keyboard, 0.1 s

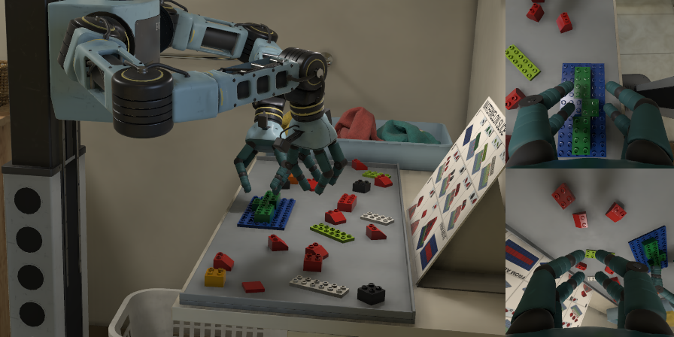R 131 414 1474, 20 95 22, -74 -1 67, 13, tips 19 -14 131, 19 15 131, -19 15 131, -19 -15 131. L 30 483 1678, -9 84 -53, -99 0 17, 43, tips 19 30 131, 19 -30 131, -19 -30 132, -19 29 131. Base. Camera 559, 1 26 97, 100 -3 0

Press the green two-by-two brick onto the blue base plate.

R> a10 f6 w8 q4 l1 x1 index 0 -2 0 middle 0 -2 0 ring 0 2 0
